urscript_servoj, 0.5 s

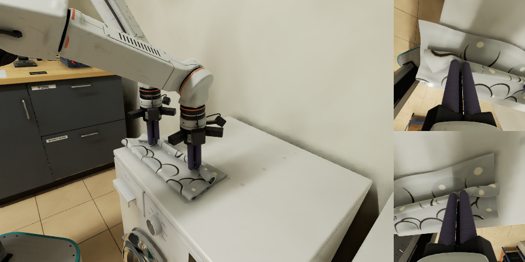R joints 110 -15 33 46 -7 -74 -25, 740 98 42, 7 5 -100, 99 -13 6, 9. L joints 141 6 9 106 -10 -41 113, 589 214 40, 3 2 -100, 99 -13 3, 9. Torso joints 693. Camera 777 -424 406, -6 90 -44, 99 10 6
servoj([1.9176, -0.2636, 0.5719, 0.8013, -0.1274, -1.2907, -0.4401]) # right
rq_move(235) # right
servoj([2.4645, 0.1029, 0.1543, 1.8560, -0.1698, -0.7177, 1.9701]) # left
rq_move(235) # left
set_torso([0.693])

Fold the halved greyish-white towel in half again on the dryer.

servoj([1.9035, -0.2739, 0.5708, 0.7715, -0.1267, -1.2965, -0.4409]) # right
rq_move(240) # right
servoj([2.4624, 0.1025, 0.1532, 1.8559, -0.1704, -0.7150, 1.9700]) # left
rq_move(241) # left
